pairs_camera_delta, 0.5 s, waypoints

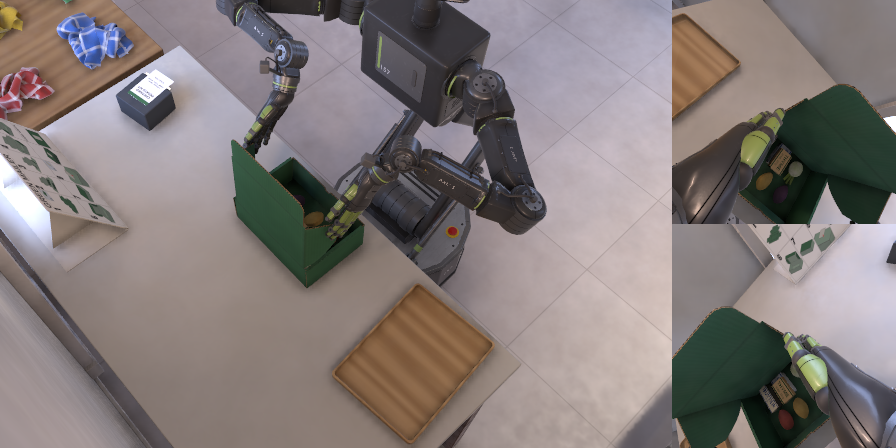R -134 -185 1786, 33 95 -1, -81 28 52, 30, tips 55 104 75, 27 144 96, 5 154 101, -18 145 97, -40 123 85. L -20 -76 1724, -78 -14 60, 9 -99 -12, 30, tips 55 -104 75, 27 -144 97, 5 -153 102, -18 -147 96, -39 -121 88. Base. Camera 2506, 1 -50 -87

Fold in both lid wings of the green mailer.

R: position x=+6 y=+4 z=-10 rotation rx=-1.5 ry=+2.3 rz=-1.1 grip=-1 thumb thumb_x=+1 thumb_y=+0 thumb_z=+0 index index_x=+0 index_y=+0 index_z=+1 middle middle_x=+0 middle_y=-1 middle_z=+1 ring ring_x=+0 ring_y=+0 ring_z=-1 little little_x=+0 little_y=+0 little_z=+1 | L: position x=-10 y=-10 z=-1 rotation rx=+2.6 ry=-1.3 rz=+0.1 grip=-1 thumb thumb_x=+0 thumb_y=+0 thumb_z=+0 index index_x=-1 index_y=+0 index_z=+0 middle middle_x=+0 middle_y=+1 middle_z=+1 ring ring_x=+0 ring_y=+0 ring_z=+0 little little_x=+0 little_y=-2 little_z=-2 | base forward=+0 left=+0 turn_left=+0.0
